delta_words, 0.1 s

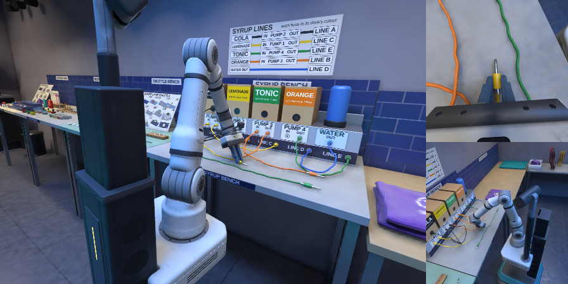R 132 332 901, 34 87 -37, -74 0 -68, 14. Base. Camera 348, 1 27 96, 100 -4 0

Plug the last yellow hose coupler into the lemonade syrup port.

R up 4 close 14 B500500500
